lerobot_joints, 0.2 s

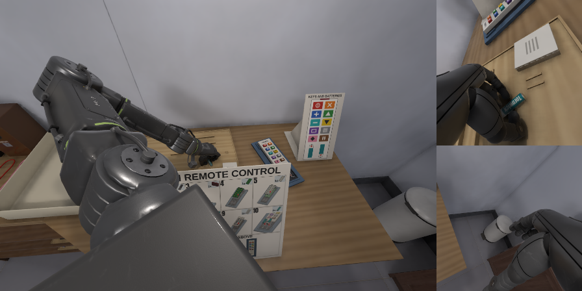R joints 123 49 -98 114 83 -81 66, 505 -160 380, 0 0 -100, 100 0 0, 81, tips 13 -10 103, 18 89 104, 3 89 105, -11 90 102, -24 88 86. L joints 51 99 -103 120 6 -16 75, 322 415 6, 0 0 -100, -99 15 0, 11, tips 14 -22 91, 15 -56 91, 5 -36 62, -8 -34 55, -18 -33 50. Torso joints 693. Base. Head 53 49. Camera 99 63 600, 39 52 -76, 80 -61 0
{"right_j1.pos": 122.7, "right_j2.pos": 48.9, "right_j3.pos": -98.2, "right_j4.pos": 113.7, "right_j5.pos": 82.7, "right_j6.pos": -80.7, "right_j7.pos": 65.6, "right_grip.pos": 100, "right_thumb_x.pos": 12.5, "right_thumb_y.pos": -10.3, "right_thumb_z.pos": 103.3, "right_index_x.pos": 17.7, "right_index_y.pos": 89.0, "right_index_z.pos": 104.3, "right_middle_x.pos": 3.3, "right_middle_y.pos": 89.5, "right_middle_z.pos": 105.3, "right_ring_x.pos": -10.6, "right_ring_y.pos": 89.9, "right_ring_z.pos": 102.2, "right_little_x.pos": -23.7, "right_little_y.pos": 87.8, "right_little_z.pos": 85.8, "left_j1.pos": 50.9, "left_j2.pos": 99.4, "left_j3.pos": -102.6, "left_j4.pos": 120.2, "left_j5.pos": 6.4, "left_j6.pos": -16.3, "left_j7.pos": 75.0, "left_grip.pos": 14, "left_thumb_x.pos": 14.2, "left_thumb_y.pos": -22.3, "left_thumb_z.pos": 90.8, "left_index_x.pos": 14.6, "left_index_y.pos": -56.1, "left_index_z.pos": 91.3, "left_middle_x.pos": 5.2, "left_middle_y.pos": -36.2, "left_middle_z.pos": 62.2, "left_ring_x.pos": -7.9, "left_ring_y.pos": -33.9, "left_ring_z.pos": 54.9, "left_little_x.pos": -17.5, "left_little_y.pos": -33.0, "left_little_z.pos": 49.7, "t1.pos": 693.1, "forward.pos": 0.0, "left.pos": 0.0, "turn_left.pos": 0.0, "pan.pos": 52.7, "tilt.pos": 49.3}

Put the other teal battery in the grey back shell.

{"right_j1.pos": 122.7, "right_j2.pos": 48.9, "right_j3.pos": -98.2, "right_j4.pos": 113.7, "right_j5.pos": 82.7, "right_j6.pos": -80.7, "right_j7.pos": 65.6, "right_grip.pos": 100, "right_thumb_x.pos": 12.5, "right_thumb_y.pos": -10.3, "right_thumb_z.pos": 103.3, "right_index_x.pos": 17.8, "right_index_y.pos": 89.0, "right_index_z.pos": 104.3, "right_middle_x.pos": 3.3, "right_middle_y.pos": 89.5, "right_middle_z.pos": 105.3, "right_ring_x.pos": -10.6, "right_ring_y.pos": 89.9, "right_ring_z.pos": 102.2, "right_little_x.pos": -23.7, "right_little_y.pos": 87.8, "right_little_z.pos": 85.8, "left_j1.pos": 50.9, "left_j2.pos": 99.3, "left_j3.pos": -102.7, "left_j4.pos": 120.2, "left_j5.pos": 6.2, "left_j6.pos": -16.3, "left_j7.pos": 75.2, "left_grip.pos": 9, "left_thumb_x.pos": 14.2, "left_thumb_y.pos": -25.4, "left_thumb_z.pos": 90.7, "left_index_x.pos": 14.6, "left_index_y.pos": -51.2, "left_index_z.pos": 92.3, "left_middle_x.pos": 5.2, "left_middle_y.pos": -36.2, "left_middle_z.pos": 62.3, "left_ring_x.pos": -8.0, "left_ring_y.pos": -33.9, "left_ring_z.pos": 55.0, "left_little_x.pos": -17.3, "left_little_y.pos": -33.0, "left_little_z.pos": 49.7, "t1.pos": 693.1, "forward.pos": 0.0, "left.pos": 0.2, "turn_left.pos": 0.0, "pan.pos": 52.7, "tilt.pos": 49.3}
